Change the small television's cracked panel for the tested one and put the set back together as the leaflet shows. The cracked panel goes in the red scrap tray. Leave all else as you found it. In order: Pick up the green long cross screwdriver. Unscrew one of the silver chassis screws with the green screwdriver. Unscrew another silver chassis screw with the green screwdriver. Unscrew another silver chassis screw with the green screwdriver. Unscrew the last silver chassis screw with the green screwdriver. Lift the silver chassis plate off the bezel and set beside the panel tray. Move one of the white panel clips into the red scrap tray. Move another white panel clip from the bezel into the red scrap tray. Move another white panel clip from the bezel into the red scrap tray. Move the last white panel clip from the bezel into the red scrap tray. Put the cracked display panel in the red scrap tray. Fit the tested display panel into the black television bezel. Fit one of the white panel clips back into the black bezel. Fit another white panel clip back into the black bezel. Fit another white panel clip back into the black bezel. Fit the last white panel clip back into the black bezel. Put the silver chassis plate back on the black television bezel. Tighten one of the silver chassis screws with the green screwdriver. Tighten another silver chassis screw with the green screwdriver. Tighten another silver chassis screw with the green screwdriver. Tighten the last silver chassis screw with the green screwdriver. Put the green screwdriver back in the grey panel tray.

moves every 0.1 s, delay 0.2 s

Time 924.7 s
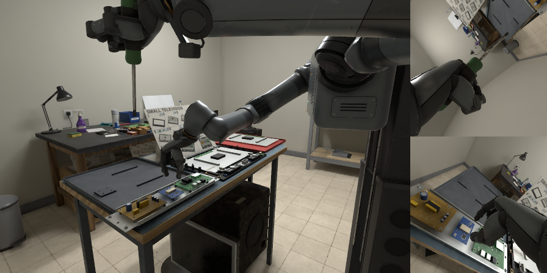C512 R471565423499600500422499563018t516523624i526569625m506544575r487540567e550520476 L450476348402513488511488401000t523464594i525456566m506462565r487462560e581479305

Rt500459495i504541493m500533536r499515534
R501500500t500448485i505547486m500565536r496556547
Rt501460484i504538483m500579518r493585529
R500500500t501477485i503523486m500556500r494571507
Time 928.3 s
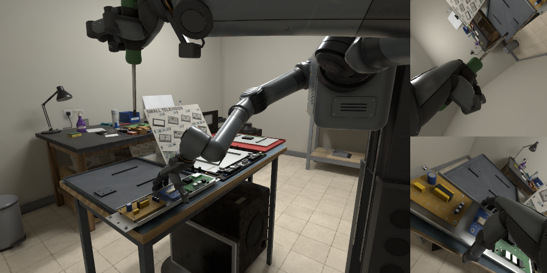C512 R469584419503600496423505563096t517481619i530618616m506616622r481617615e545510471 L450476348402513488511488401000t523465594i525456566m506462565r487462560e581479305

hold
Rt500495498
Rt500497498m500491502
Rt500498499
Rt500501501i500499501m500495501
Rt500512505i500493503m500492502r500498501
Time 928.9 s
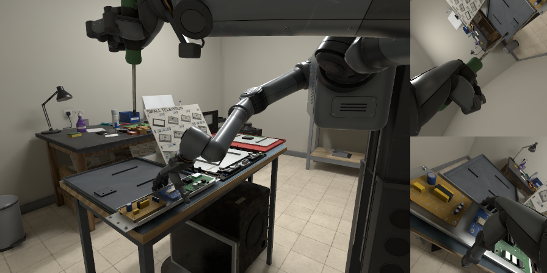C512 R469584419503600496423505563096t517476616i530618616m506614622r481617615e545510471 L450476348402513488511488401000t523464594i525456566m506462565r487462560e581480305

Rt500526508i499486505m500487502r500496501
Rt500535508i499482506m500483503r500495502
Rt500529505i499485505
Rt501529502i499481506m500482503
Ri499480506r500498501
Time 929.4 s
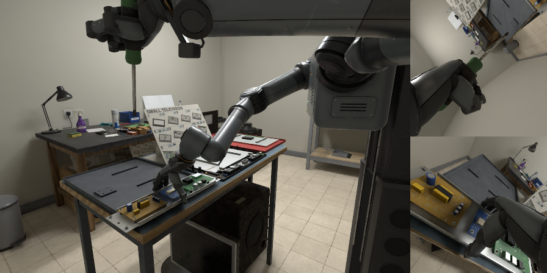C512 R469584419503600496423505563096t517489622i530612618m506612622r481613616e545510471 L450476348402513488511488401000t523464594i525456566m506462565r487462560e581480305

Ri499480506m500481503r500497501
Ri499481505m500482503
R502502499499499498500
hold
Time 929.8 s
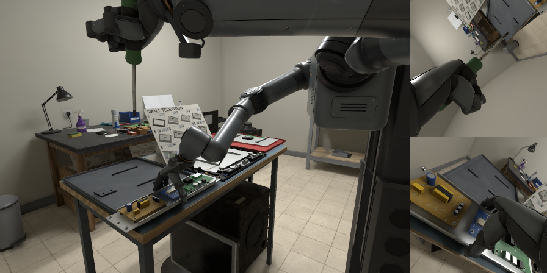C512 R469584419502600496423504563096t517490621i530612619m506611623r481613617e545510471 L450476348402513488511488401000t523464594i525456566m506462565r487462560e581480305

hold
hold
hold
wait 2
Ri499480506m500481503
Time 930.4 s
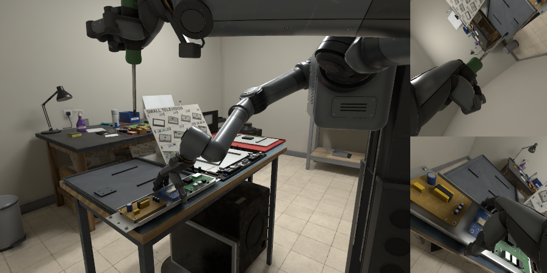C512 R469583419503600497422504563096t517491622i530613619m506612623r481613617e545510471 L450476348402513488511488401000t523465594i525456566m506462565r487462560e581480305

hold
hold
hold
hold
hold
hold
hold
hold
hold
Rt500526502i499479506
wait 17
Rt499526502i499479506r500496502
Ri499479506
Ri499479506
Ri499479506r500495502
Ri499479506r500495502
Ri499479506r500495502
Ri499479506r500495502
Ri499479506r500495502
Ri499479506r500495502
Ri499479506r500495502
Ri499479506
Ri499479506
Ri499479506
R501503499499500499500i499479506
R501503500i499479506e498497500
Ri499479506
Ri499479506
Ri499479506
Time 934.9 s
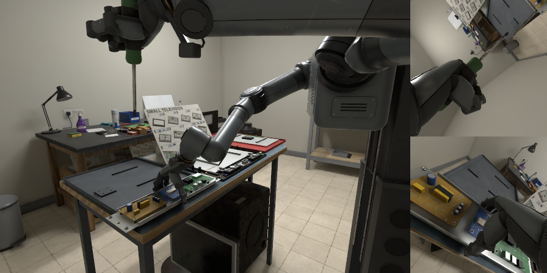C512 R469583419503600497423504563096t516491622i530612619m506611623r481612618e545510471 L450475348402513488511488401000t523465594i525456566m506462565r487462560e581480305

R501502500i499479506r500495502
R500502500i499479506r500495502
R500501499i499479506r500495502e498495500
R500500499i499480506e497493500
Rt500527502i499479506r500494502e497493500
R500499500i499479506r500494502
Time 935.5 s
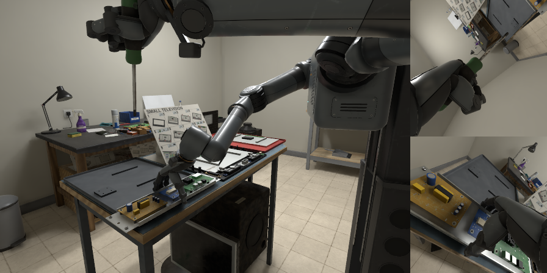C512 R469583419503600497423504563096t516490622i530612619m506611623r481612618e544508471 L450475348402513488511488401000t523464594i525456566m506462565r487462560e581480305

R501499500i499479505r500495502e498494502
R501498500i499480505r500495502
R500497500t501527502i499480505r500495502
R500496500i499480505r500494502
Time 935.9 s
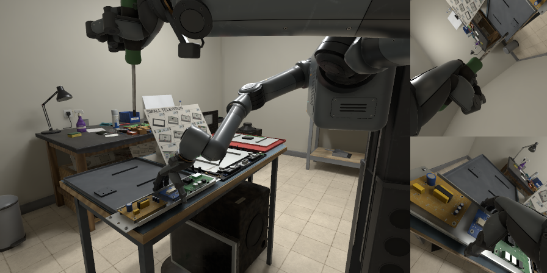C512 R469583419503600496423505563096t516490622i530612619m506611623r481612618e543506472 L450476348402513488511488401000t523464594i525456566m506462565r487462560e581480305

R500495500500500500500i499480505r500495502
Ri499481505r500495502
Ri499481505r500495502
R501497500i500481505r500495502
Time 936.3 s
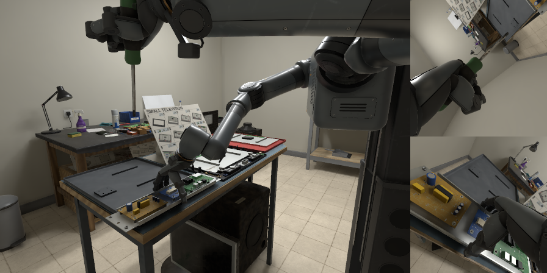C512 R469583419504600496422505563096t517490622i530611619m506610624r482612619e543505472 L450476348402513488511488401000t523464594i525456566m506462565r487462560e581480305

Rt500528502i500481505r500495502
Ri500481505r499495502
Ri500481505r500494502
Ri500481505r500494502
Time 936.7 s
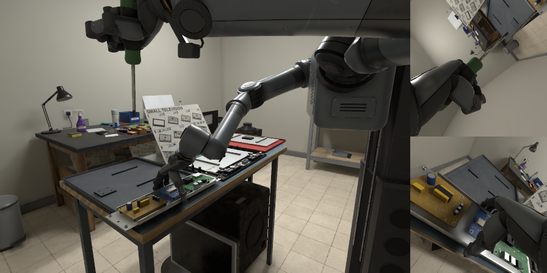C512 R469582419504600496422505563096t517489622i530611619m506610624r482611619e543505472 L450476348402513488511488401000t523465594i525456566m506462565r487462560e581480305

R501497500i500481505r499494502
R501496500i500481505r499495502
R500495500i500481505r499495502
R500494500i500481505r499495502
R500492501i500481505r499494502
R501492501i500481505r499494502
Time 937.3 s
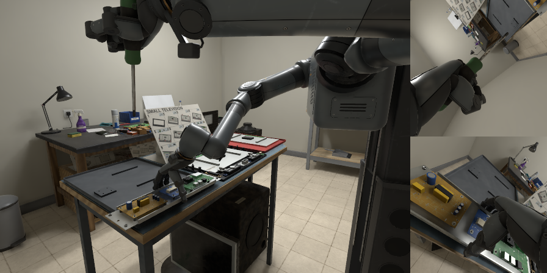C512 R469582419504600496422505563096t517489622i530611619m506610624r482611619e543505472 L450476348402513488511488401000t523465594i525456566m506462565r487462560e581480305

R501493501i500481505r499494502
R500493500i500480505r499494502
R500493500i500480505r499494502
R501493500t500529502i500480505r499495501
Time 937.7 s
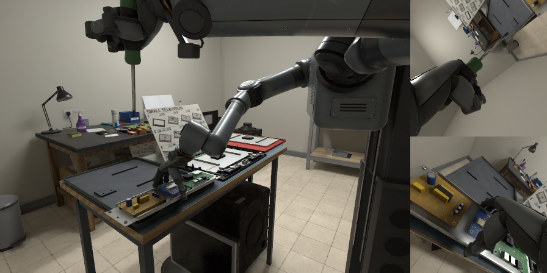C512 R469579419504600496422505563096t517489622i530611619m506610624r482611619e542504473 L450476348402513488511488401000t523465594i525456566m506462565r487462560e581480305

R501494500i500480505r499495501
R501494501i500481505r499495501
R501495501i500480505r499496501
Ri500480505r499497501
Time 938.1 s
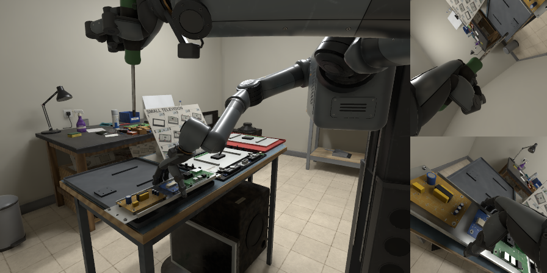C512 R469577419504600496422505563096t517489622i530611619m506610624r482611619e542503474 L450476348402513488511488401000t523465594i525456566m506462565r487462560e581480305

R501497500i500480505r499497501
Ri500480505r499497501
Ri500480505r499497501
Ri500480505r499497501
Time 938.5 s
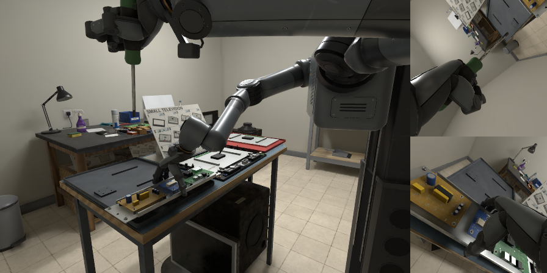C512 R469576419504600496422505563096t517489622i530611619m506610624r482612619e542502474 L450476348402513488511488401000t523465594i525456566m506462565r487462560e581480305

Ri500480505r499497501
Ri500480505r499497501
Ri500480505r499497501
Ri500480505r499497501
Ri500480505r499497501
Ri500480505r499497501
Ri500480505r499497501
Ri500480505r499497501
R501496500i500480505r499497501
R501494501i500480505r499498501e497492502
R501491502i500480505r499498501e496489504
R502489504i500480505r499497501e497491507
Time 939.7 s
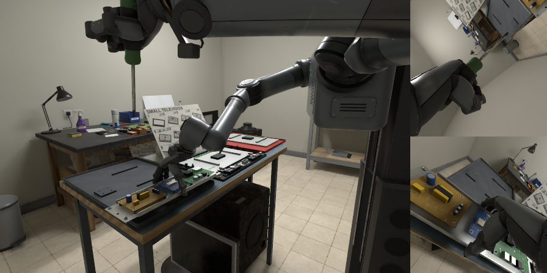C512 R469576419504600496422505563096t517489622i530611619m506610624r482612619e542502474 L450476348402513488511488401000t523465594i525456566m506462565r487462560e581480305

R504489507i500480505r499497501
R506491512i500480505r499497501
R508494516i500480505r498497501
R509496520i500480505r498497501
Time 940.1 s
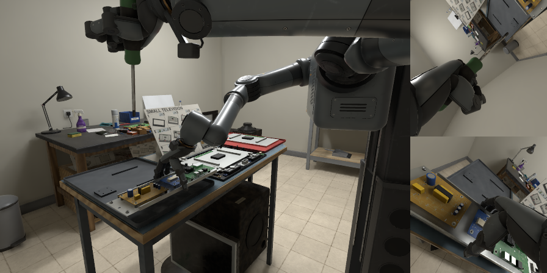C512 R470573421503600496422505563096t517489622i530611619m506610624r482612619e541499478 L450476348402513488511488401000t523465594i525456566m506462565r487462560e581480305

R509497523i500480505r498497501
R511497525i500480505r498497501e503495528
R513497527i500480505r498498501e504494530
R515498528i500480505r498498500e506495531
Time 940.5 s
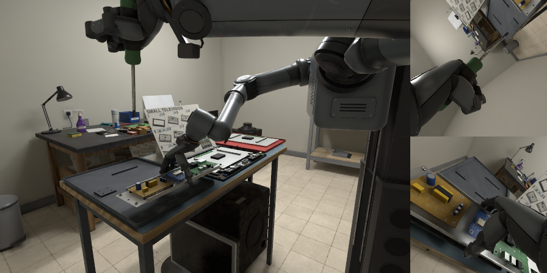C512 R474572430503600496422505563096t517489622i530611619m506610624r482612619e541498488 L450476348402513488510488401000t523465594i525456566m506462565r487462560e581480305

R515498527i500480505r498497501e507496529
R512497526i500480505r498497501e508495527
R511498527i500480505r498498500e508495526
R511498527i500480505r498498500e510495525
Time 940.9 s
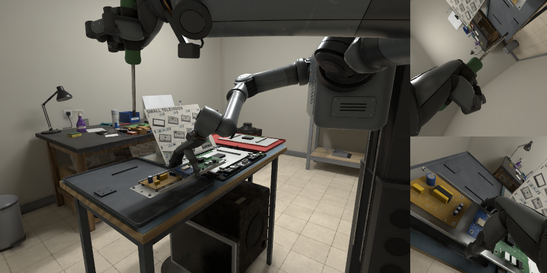C512 R480571442503600496422505563096t517489622i530611619m506610624r481612618e544496502 L450476349402513488510488401000t523465594i525456566m506462565r487462560e581480305

R512498528i500480505r498498500e511495525
R512498528500499500500i501480505r498500500e512494525
R512499528i501480505r498500500e513495524
R512498528i501480505r498500500e514494523
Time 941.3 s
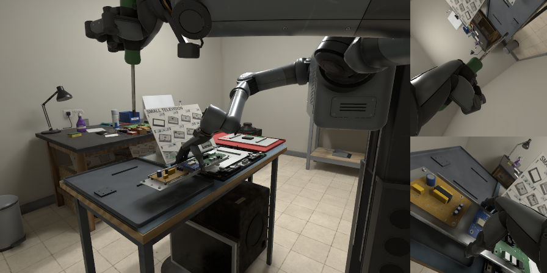C512 R485572454503600496422505563096t517489622i530611619m506610624r481612618e548494513 L450476348402513488510488401000t523465594i525456566m506462565r487462560e581479305

R512499528i501480505r498499500e515494522
R512499529i501480505r498499500e516494521
R512498529i501480505r498499500e517493521
R513499528t501529502i501480505r498500500e517494520
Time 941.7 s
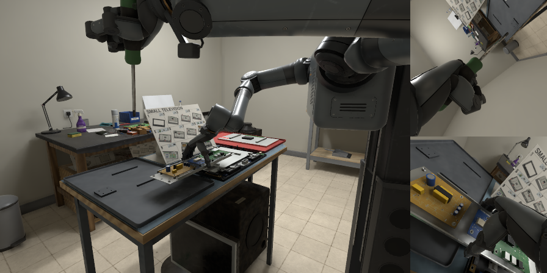C512 R490572467503600496422505562096t516490622i530611619m506610624r481613617e555492524 L450476348402513488511488401000t523465594i525456566m506462565r487462560e581480305

R514498527501500500500i501480505r498500500e518494519
R513496526i501480505r498500500e519493518
R513497526i501480505r498499500e519492517
R513498528i501480505r500496502e521492517
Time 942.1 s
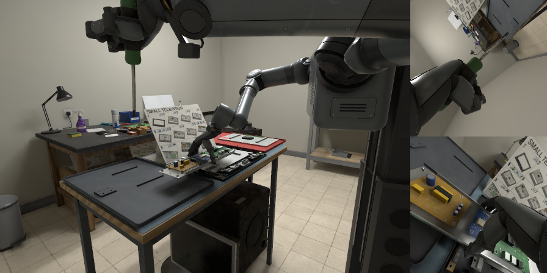C512 R495572479503600496422505562096t516490622i530611619m506610624r481613617e563489533 L450476349402513488510488401000t523465594i525456566m506462565r487462560e581480305

R513498529i501480505e522492516
R512498529i501480505e522491515
R513499528i501480505r500496502e523493514
R511498528i501480505r500495502e522492512
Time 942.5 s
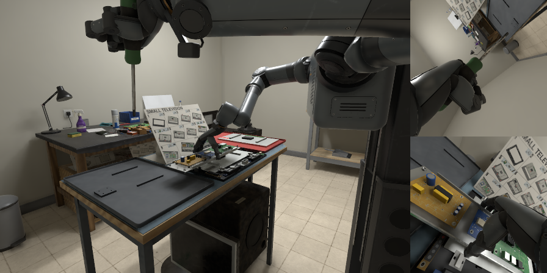C512 R501571491503600496422505562096t517490622i530611619m506610624r481612618e572486540 L450476349402513488511488401000t523465594i525456566m506462565r487462560e581479305

R511498527i501480505e522492511
R512497528i501480505e523490510
R512496528i501480505
R511496527500499500500i501480505
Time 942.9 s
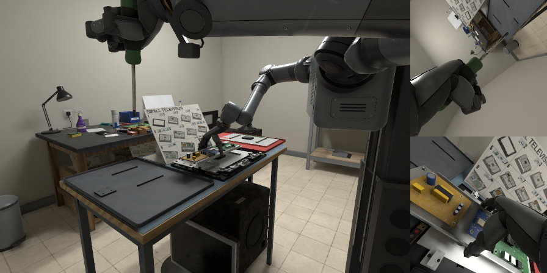C512 R506572504503600496422505562096t517490622i530611619m506610624r482612618e582483546 L450476349402513488511488401000t523465594i525456566m506462565r487462560e581480305

R511499524i501480505
R510498521i501480505
R509499518t501530502i501480505
R508500516i501480505
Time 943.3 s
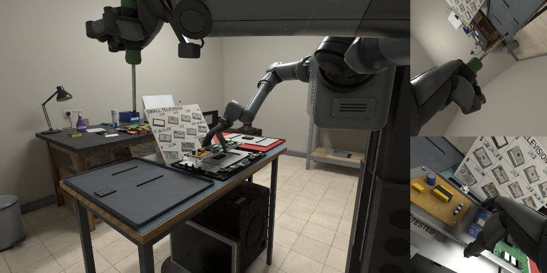C512 R510571515503600496421505561096t517489622i530611620m506610624r482612618e592480550 L450476349402513488511488401000t523465594i525456566m506462565r487462560e581480305

R506502513i501480505
R504504510i501480505
R502505505i501480505
R501505502i501480505
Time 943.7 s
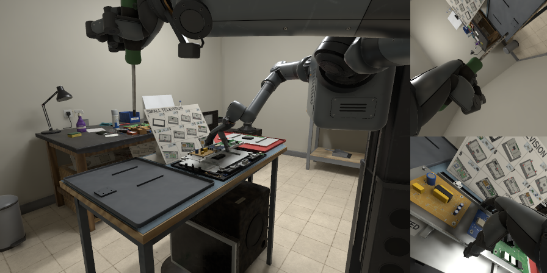C512 R513573522503600496421505561096t517489622i530611619m506610624r482612619e598478551 L450476349402513488511488401000t523465594i525456566m506462565r487462560e581480305

R501504499i501480505
R501502499i501480505
R500500499i501480505r500495502
Ri501480505r500495502
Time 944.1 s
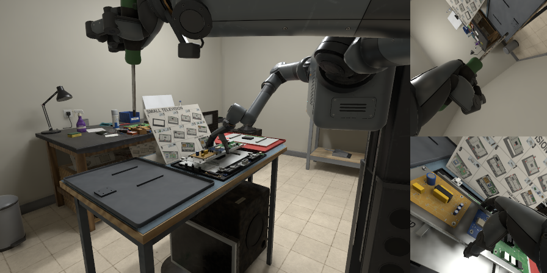C512 R514576522504600496421505561096t517489622i530611620m506610624r482612619e598480551 L450476349402513488511488401000t523465594i525456566m506462565r487462560e581480305

Ri501480505r500495502
Ri501480505r500495502
R501498500i501480505m500483502r500495502
Rt500530502i501480505r500495502
Ri501480505r500494502
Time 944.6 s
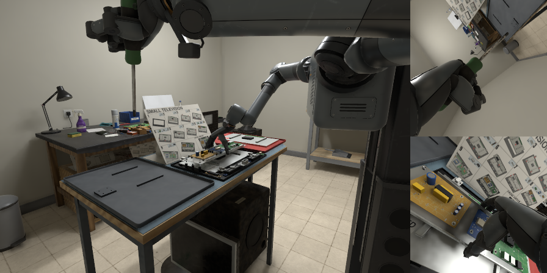C512 R514576522503600496421505561096t517489622i530611620m506610624r482611619e598480551 L450476349402513488511488401000t523464594i525456566m506462565r487462560e581480305

Ri501480505r500494502
Ri501480505r500494502
R499498500i501480505r500494502
Ri501480505r500494502e497496499
R499498500501500500500i501480505r500494502
Ri501480505r500494502
R500499499i501480505r500494502
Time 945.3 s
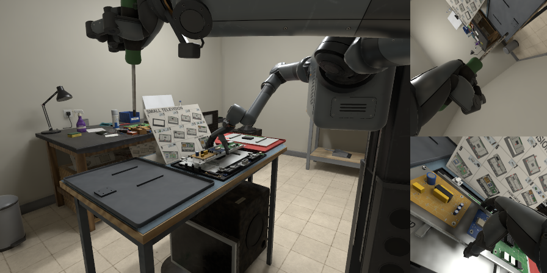C512 R513576523504600496421505561096t517489622i530611620m506610624r482611619e597480551 L450476349402513488511488401000t523465594i525456566m506462565r487462560e581480305

R500499499i501480505r500494502
Ri501480505r500494502
R500498499i501480505r500495502
Ri501480505r500495502
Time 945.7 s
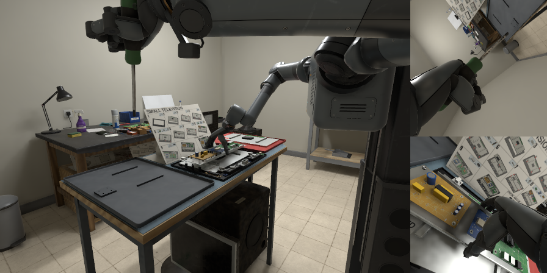C512 R513576522504600497421505562096t517489622i530611620m506610624r482611619e596480551 L450476349402513488511488401000t523465594i525456566m506462565r487462560e581480305

Ri501480505r500495502
Ri501480505r500494502
Ri501480505r500494502
R501498500501500499500i501480505r500494502
Ri501480505r500494502
Ri501480505r500494502
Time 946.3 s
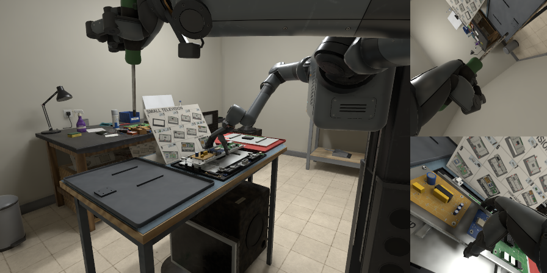C512 R513576522504600497421505562096t517489622i530611620m506610624r482611619e596480551 L450476349402513488511488401000t523465594i525456566m506462565r487462560e581480305

Ri502480505r499494502
R501498499i502480505r499494502
R501499500i502480505r499494502
Ri502480505r499494502
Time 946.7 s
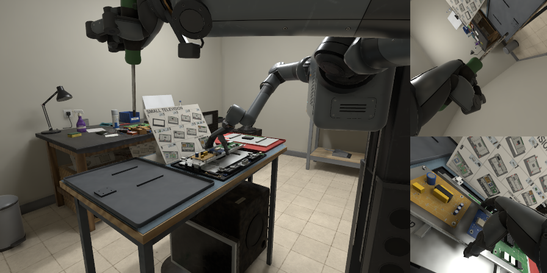C512 R513577522505600498421505562096t517489622i530611620m506610624r482611619e596480551 L450476349402513488511488401000t523465594i525456566m506462565r487462560e581480305

Ri502480505r499494502
R500498499i502480505r499494502
Ri502480505r499494502
Ri502480505r499494502
Ri502480505r499495502
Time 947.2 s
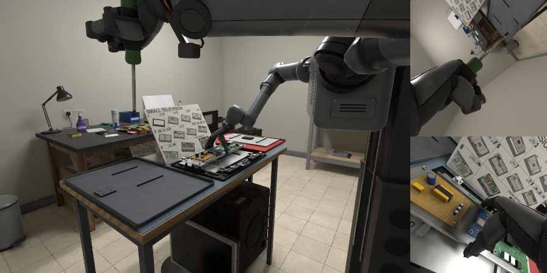C512 R513577522505600498421505562096t517489622i530611620m506610624r482611619e596480551 L450476349402513488511488401000t523465594i525456566m506462565r487462560e581480305

Ri502480505r499495501
Ri502480505r499495501
R500499500i502480505r499494502
Rt499531502i502480505r499496501
R500500499i502480505r499496501
R501500499500501500500i502480505r499496501
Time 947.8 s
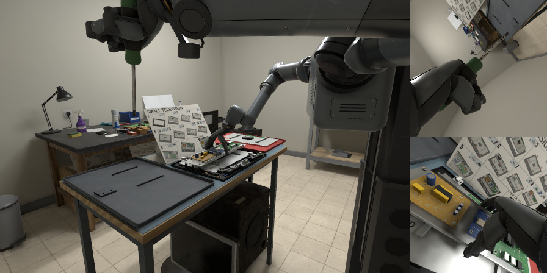C512 R513577522505600498421505562096t517489622i530611620m506610624r482611619e596480551 L450476349402513488511488401000t523464594i525456566m506462565r487462560e581480305

Rt500531502i502480505r499496501
Ri502480505r499496501
R500499500i502480505r499496501
Ri502480505r499497501
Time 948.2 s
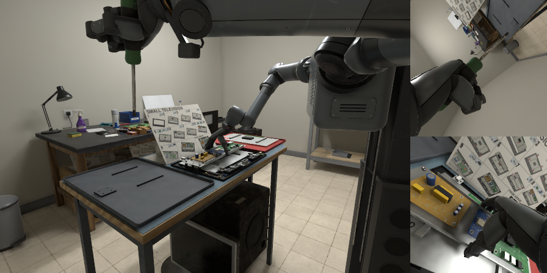C512 R513578522505600498422505562096t516489622i530611620m506610624r482612618e595481550 L450476349402513488511488401000t523464594i525456566m506462565r487462560e581480305

Rt501531502i502480505r499497501
Ri502480505r499497501
Ri502480505r499497501
Ri502480505r499497501
Ri502480505r499497501
Ri502480505r499497501
Ri502480505r499497501
Ri502480505r499497501
Ri502480505r498497501
R501499500i502480505r498497501
Ri502480505r498497501
R500499499i502480505r498496501
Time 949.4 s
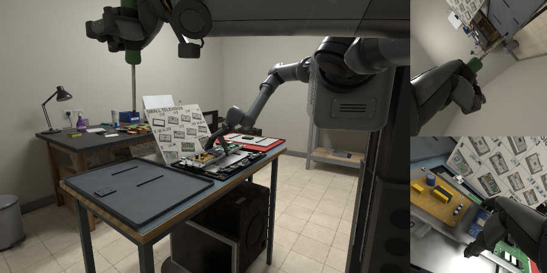C512 R513578522505600498422505562096t516489622i530611620m506610624r481612618e595481550 L450476349402513488511488401000t523464594i525456566m506462565r487462560e581480305

Ri502480505r498496501
R501498500i502480505r498497501
Rt502531502i502480505r498497501
Ri502480505r498497501
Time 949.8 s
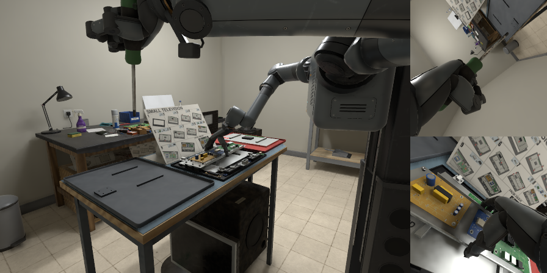C512 R513578522505600498422505562096t516489622i530611620m506610624r482612618e595481550 L450476349402513488511488401000t523464594i525456566m506462565r487462560e581480305

R500498499i502480505r498497501
Rt501531502i502480505r498497501
R500499499i502480505r498497501
Ri502480505r498497501
